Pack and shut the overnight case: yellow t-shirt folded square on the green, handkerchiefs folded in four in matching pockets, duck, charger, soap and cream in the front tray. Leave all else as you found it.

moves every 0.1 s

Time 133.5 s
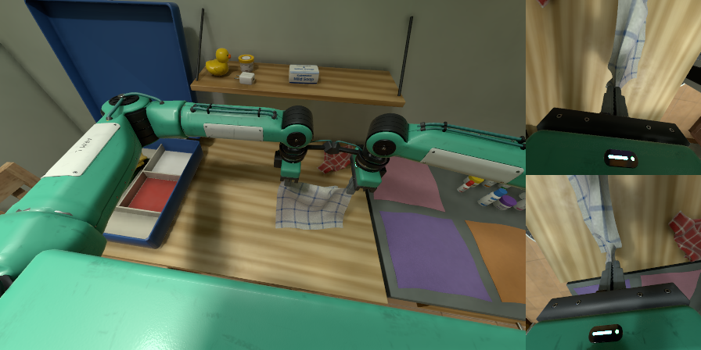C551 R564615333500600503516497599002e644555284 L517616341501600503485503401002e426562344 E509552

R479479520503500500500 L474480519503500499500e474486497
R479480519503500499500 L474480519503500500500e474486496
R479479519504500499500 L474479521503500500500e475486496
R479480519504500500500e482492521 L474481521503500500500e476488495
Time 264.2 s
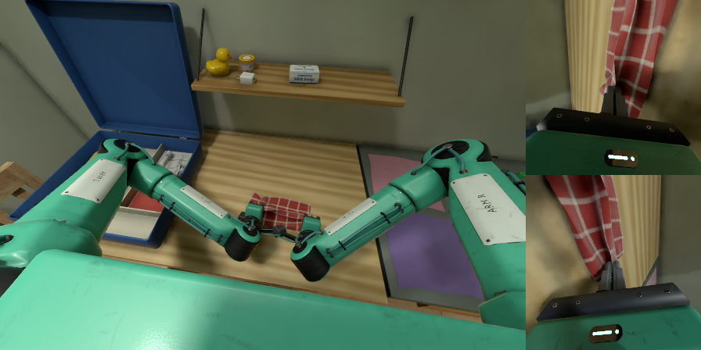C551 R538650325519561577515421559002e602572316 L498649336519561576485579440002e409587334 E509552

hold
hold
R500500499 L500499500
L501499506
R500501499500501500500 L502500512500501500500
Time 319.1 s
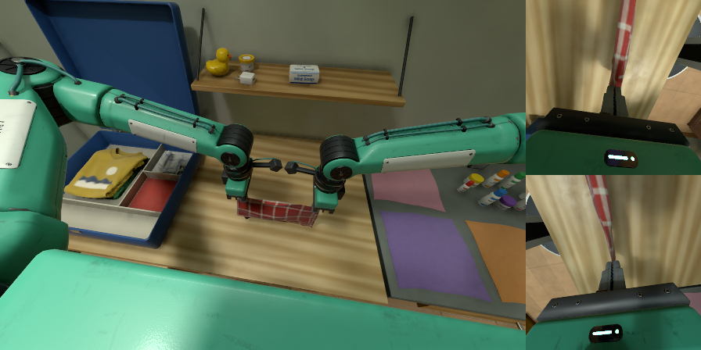C551 R538621320499600501515499599002e626539304 L485621328501600500485500401002e396541336 E509552

R501508501498500500500e498502502 L500508501499500501500
R501515503497500500500 L500515503497500501500
R501515506496500501500 L501516506495500501500
R501512509495500501500 L502513508494500501500
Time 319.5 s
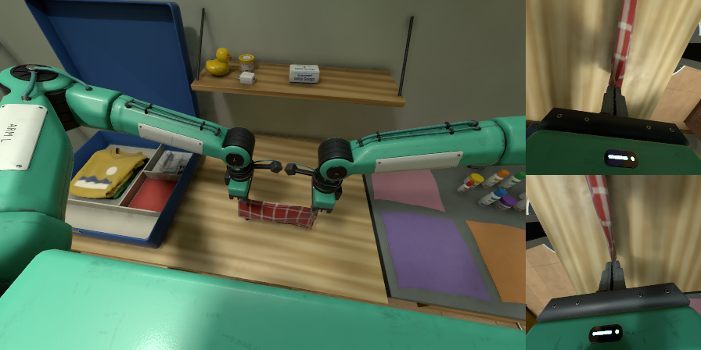C551 R538627322499600495515505599002e625542305 L486627330499600495485495401002e397544337 E509552

R502510513494500501500 L502510511494500501500
R503508516493500501500 L502508515494500500500
R503509516493500501500 L502508516493499500500
R502510515494500501500 L503509516493500501500
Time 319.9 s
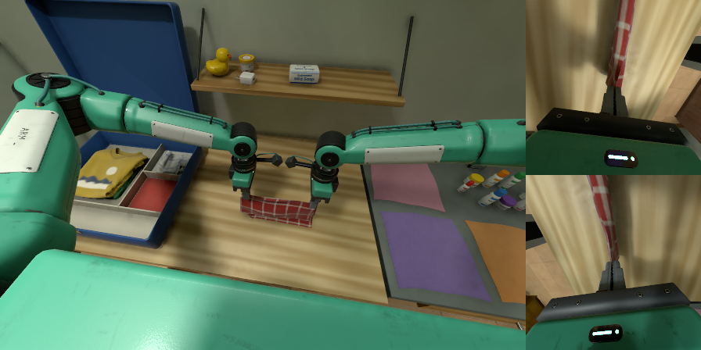C551 R540632329497599485515515598002e623546306 L487631337499599484485484402002e399548337 E509552

R502511514494500501500 L503510514494500501500
R502511513494500501500 L502511512494500501500
R501511513494500501500 L501512512494500501500
R501512512493500501500 L502512513494500501500e514508505
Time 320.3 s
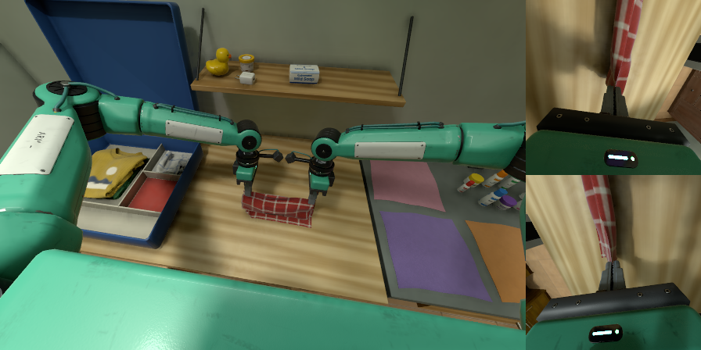C551 R540637335496597476515525596002e621551308 L487637343497597475485475404002e402553339 E509552

R502511513493500501500 L503512512493500501500
R502511513493500501500 L503511512493500501500
R502511512493500501500e487511508 L502511512493500501500
R502512511493500501500e486512508 L501511512493500501500
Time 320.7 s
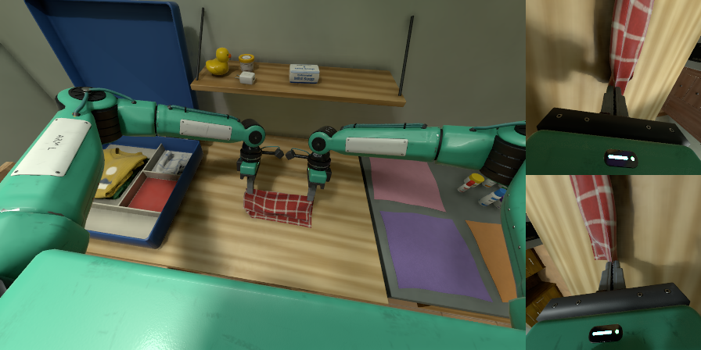C551 R541642341494593465514536592002e616556311 L489642349495593464486464408002e408557340 E509552

R502511512493500501500e485514508 L501512512493500501500
R503512512492500502500e486514507 L502512512493500501500
R503513512492500502500e483518508 L502513512492500502500
R502513512492500501500e481519508 L502513513491500502500
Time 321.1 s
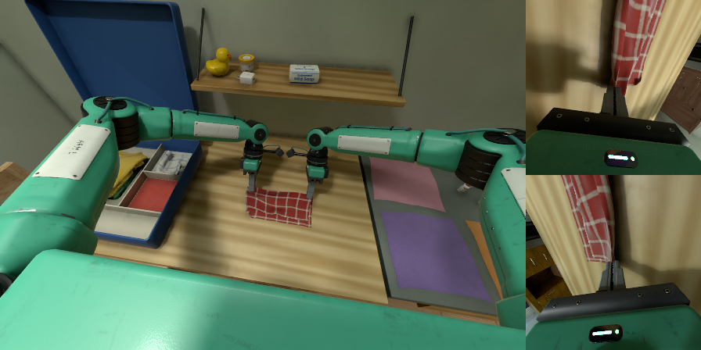C551 R542648346492588453513547587002e611562313 L489648354493588453486453413002e415563342 E509552

R501512511492500501500e480516508 L502513512491500501500
R501511509492500501500 L501512510492500501500
R500505505495500501500 L501506505
hold
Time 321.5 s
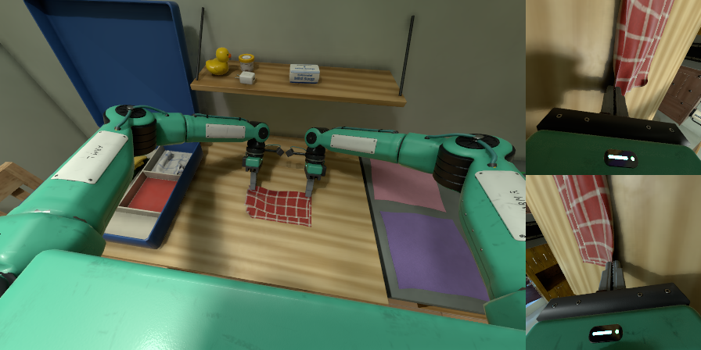C551 R542652350491583445512556582002e604567315 L490652358492583445487444418002e422568342 E509552

R500499499
L499499499500500500500
hold
hold
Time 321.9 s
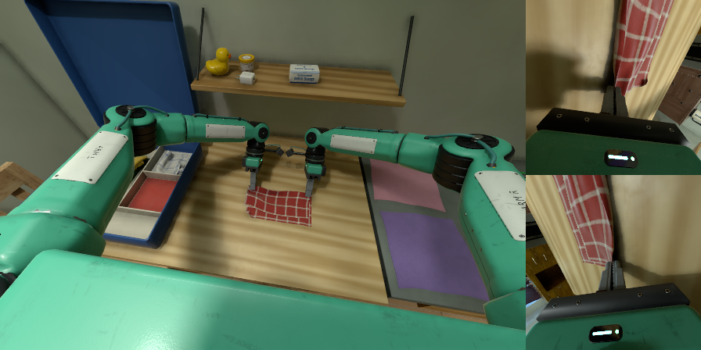C551 R542652350491583445512555582002e604567316 L490652358492583445487444418002e422568342 E509552

hold
hold
R501502501498500500500 L500502501498500501500
R501505504496500500515 L501504504497500501506
R501504503497500500506 L501503502497500500500
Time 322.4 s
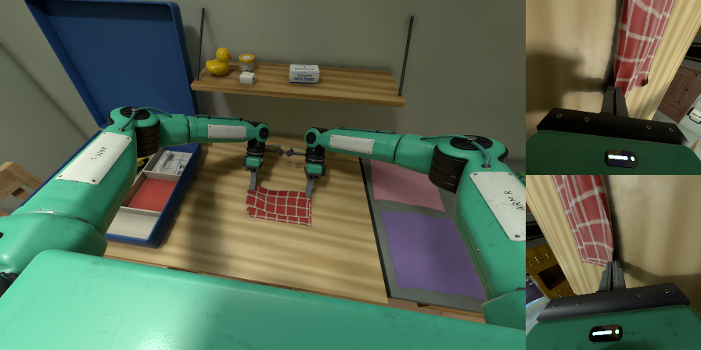C551 R543652351491582444512557581002e602569317 L490652359492582443488443419002e424570343 E509552

R500500499499500500506 L500500499499500500506
R500498496 L499497496
R499497495500500500506 L499496495500500500506
R499497495 L499497495
